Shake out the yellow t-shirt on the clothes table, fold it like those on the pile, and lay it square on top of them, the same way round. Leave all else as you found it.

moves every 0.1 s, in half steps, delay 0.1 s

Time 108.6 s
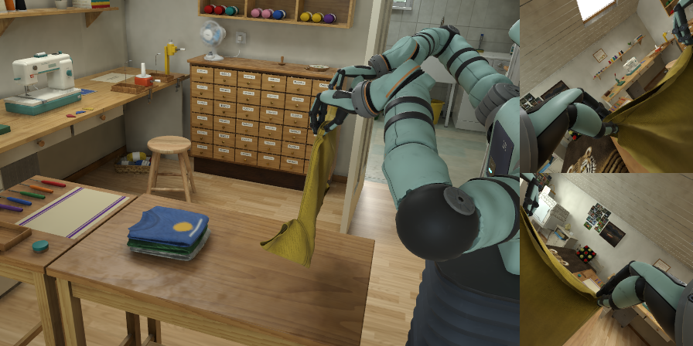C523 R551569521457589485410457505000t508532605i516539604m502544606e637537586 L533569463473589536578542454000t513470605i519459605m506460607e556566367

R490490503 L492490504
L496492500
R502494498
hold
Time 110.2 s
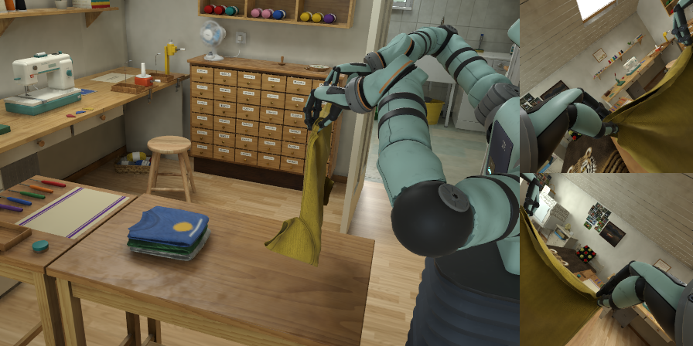C523 R549568522457589485410457505000t508532605i516539604m502544606e635537585 L531568464473589536578542453000t513470605i519459605m506460607e556565368

hold
hold
hold
hold
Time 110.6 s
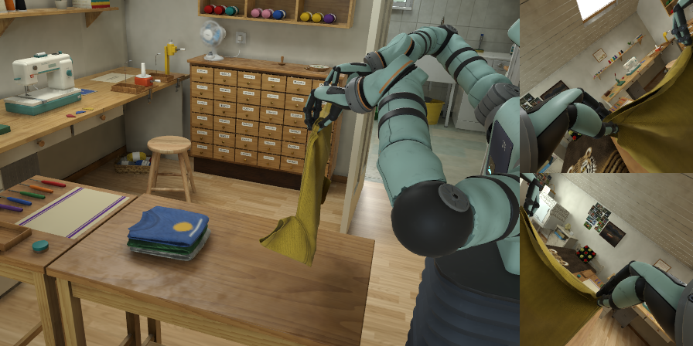C523 R549568522457589485410457505000t508532605i516539604m502544606e635537585 L531568464473589536578542453000t513470605i519459605m506460607e556565368

hold
hold
hold
hold
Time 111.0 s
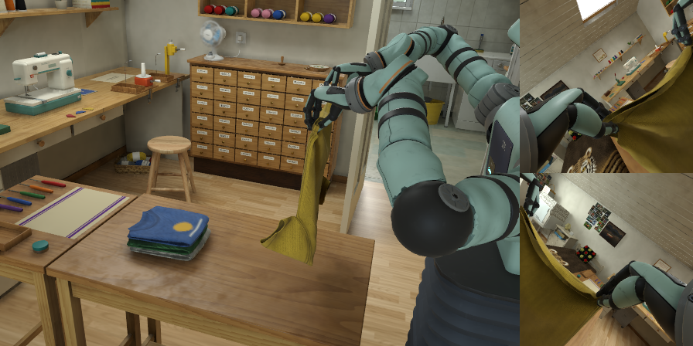C523 R549568522457589485410457505000t508532605i516539604m502544606e635537585 L531568464473589536578542453000t513470605i519459605m506460607e556565368

hold
hold
hold
hold
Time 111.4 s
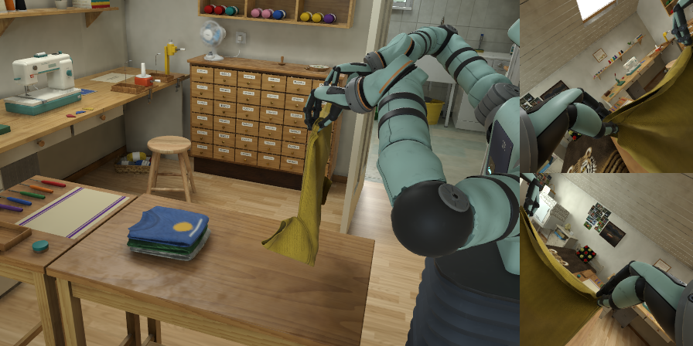C523 R549568522457589485410457505000t508532605i516539604m502544606e635537585 L531568464473589536578542453000t513470605i519459605m506460607e556565368

hold
hold
hold
hold
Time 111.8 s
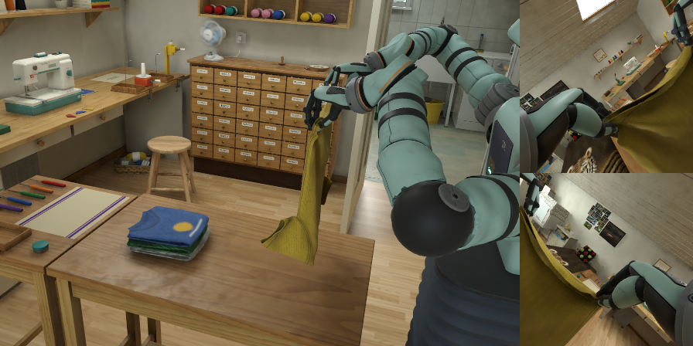C523 R549568522457589485410457505000t508532605i516539604m502544606e635537585 L531568464473589536578542453000t513470605i519459605m506460607e556565368

hold
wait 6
R508496498500498498500 L506496498500502498500
R512492499500498496500 L512492497498502498500
R518490497500498494500 L518490493496502496500
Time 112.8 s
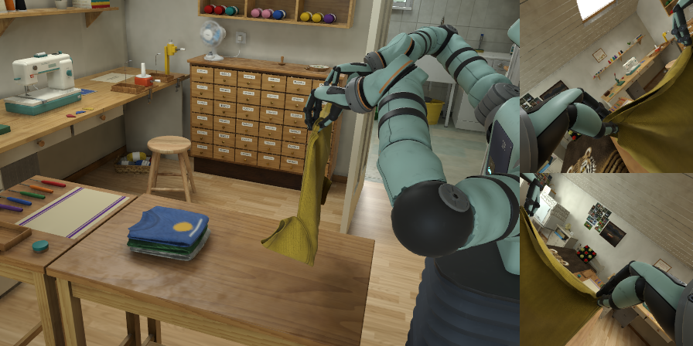C523 R549567522458590485409458504000t508532605i516539604m502544606e636536585 L532567464474590536578541453000t513470605i519459605m506460607e556565367

R524488495500496494500 L522488493496504494500
R528486493500494492500e518486497 L526486491494506492500
R532486494499494488500 L533486490494506492500
R536484492499494486500 L537486488493506490500
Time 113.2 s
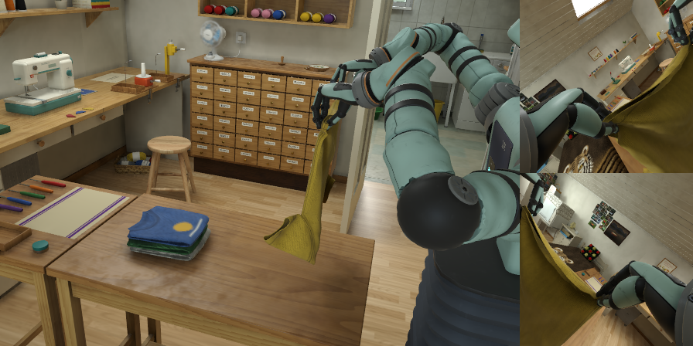C523 R554565521464592484407464501000t508532605i516539604m502544606e640534585 L537565462480592533578536449000t513470605i519459605m506460607e558560366

R540486492501492484500 L539484488491506488500
R544486492501492482500 L543486488491508486500
R547488490501490480500 L545488486489510483500
R547490488499490480500 L545490486489510483500
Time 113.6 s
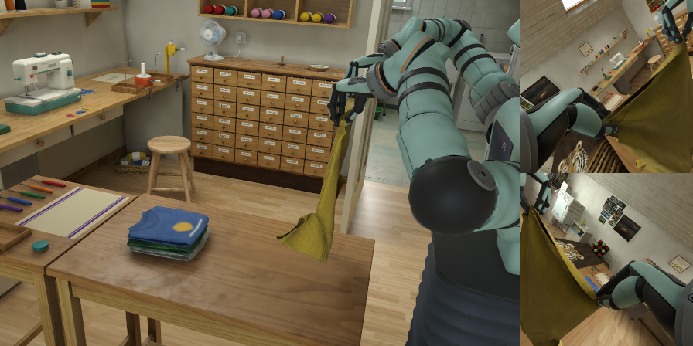C523 R564563519477596482403475496000t508532605i516539604m502544606e645532585 L546563459490596528578525443000t513470605i519459605m506459607e560554365

R545492488501490478500 L545494486489510483500e504486498
R545498488503490478500 L545498484487510483500
R545504486503490478500 L545502484485510483500
R547508486503490478500 L547508486485508483500
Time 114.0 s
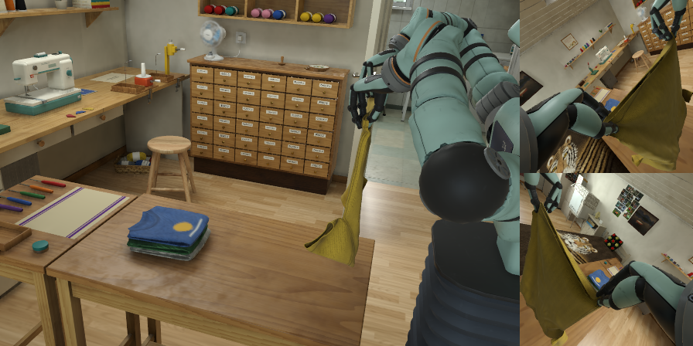C523 R574563517493598482401491488000t508532605i516539604m502544606e647531585 L556563456504598519576509435000t513470605i519459605m506459607e561550364

R547512486503490478500 L547512486485508483500
R541514488503490478500 L541514488485510483500
R533518490503492478500 L533518490485510485500
R520520493503492480500 L520520493487508487500
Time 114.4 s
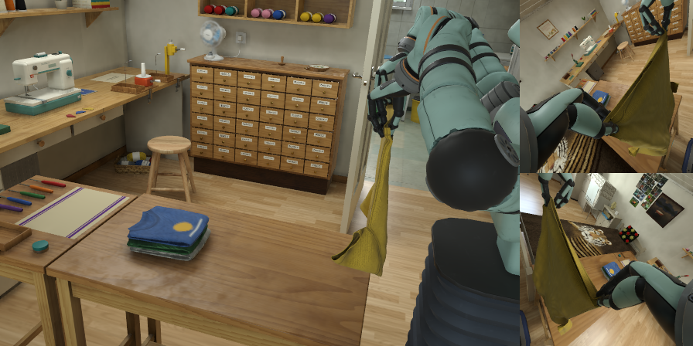C523 R584566514510598485402507481000t508532605i516539604m502544606e647530584 L565567453517598507571492430000t513470605i519459605m506460607e562548365

R508522496503494486500 L508522496491506489500
R490526501500500496500 L490526501498502496500
R474530509498504506500 L474528507504496504500
R461534514497506510500 L459532512508494506500
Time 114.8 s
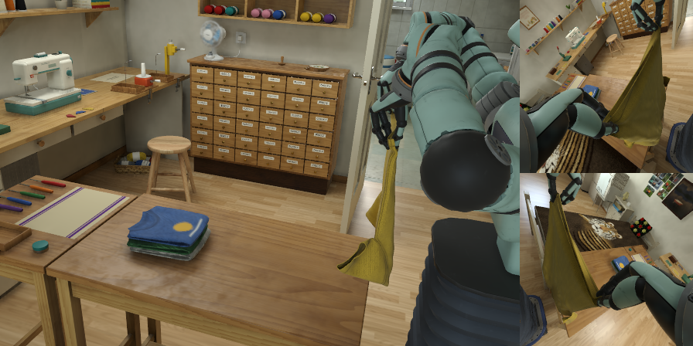C523 R583572514518597486403514479000t508532605i516539604m502544606e643531585 L565573453522597502569486429000t513470605i519459605m506460607e560551365

R451536515499506512500 L451536515508494506500e484548503
R447536515499506512500e476514503 L447538515508494508500
R447536517497506510500e480512503 L447538515508494508500
R453534516497506510500 L451534514508494508500
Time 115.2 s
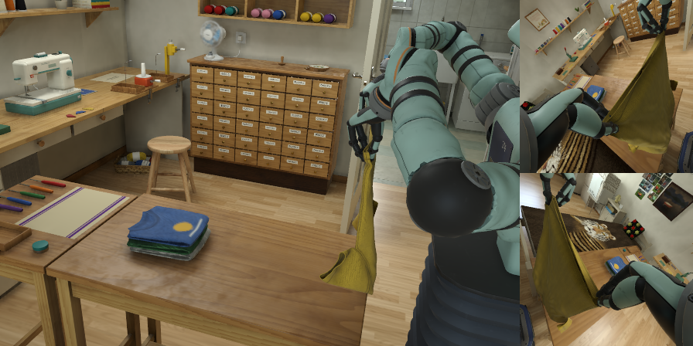C523 R572581517510598484402507483000t508532605i516539604m502544606e639535585 L554581456517598508572493431000t513470605i519459605m506459607e557561366

R457534514499506512500 L455532514508494508500
R457532514499506512500 L457530514506494508500
R455530514499504510500 L457532514506494508500
R455532516499506510500 L455532514508496508500
